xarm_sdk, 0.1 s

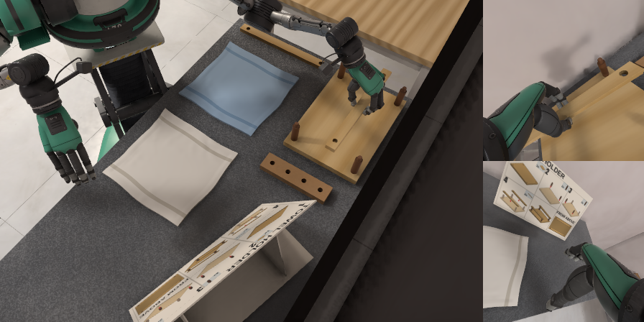R 456 -198 213, 0 0 -100, 100 0 0, 96, tips 15 -12 123, 21 106 124, 4 106 125, -13 107 122, -28 104 102. L 570 520 106, 2 1 -100, -90 -44 -3, 24, tips 15 -28 124, 23 -67 125, 6 -67 124, -10 -42 56, -22 -42 51. Base. Camera 1093 -113 1077, -46 23 -86, 46 89 0
right.set_servo_cartesian([455.7, -198.3, 212.7, -180.0, 0.0, 89.9])
right.set_gripper_position(850)
right.move_thumb(15.0, -11.9, 123.1)
right.move_index(21.1, 105.6, 124.2)
right.move_middle(4.0, 106.2, 125.3)
right.move_ring(-12.5, 106.7, 121.6)
right.move_little(-28.2, 104.3, 102.2)
left.set_servo_cartesian([570.3, 519.5, 106.5, -178.6, 0.1, -63.7])
left.set_gripper_position(211)
left.move_thumb(15.4, -28.2, 123.7)
left.move_index(23.2, -67.1, 124.7)
left.move_middle(6.5, -67.1, 124.2)
left.move_ring(-10.4, -41.9, 56.1)
left.move_little(-22.0, -42.2, 50.8)
base.move(0.0, 0.0, 0.0)

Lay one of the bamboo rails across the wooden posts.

right.set_servo_cartesian([455.8, -198.5, 212.6, -180.0, 0.0, 89.9])
left.set_servo_cartesian([581.2, 524.4, 116.7, -178.5, 0.1, -63.0])
left.set_gripper_position(83)
left.move_thumb(16.4, -37.8, 121.4)
left.move_index(23.0, -62.5, 123.4)
left.move_middle(6.3, -63.2, 123.0)
left.move_ring(-10.6, -42.1, 56.0)
left.move_little(-21.5, -42.2, 50.6)
base.move(-0.1, -0.1, 0.0)
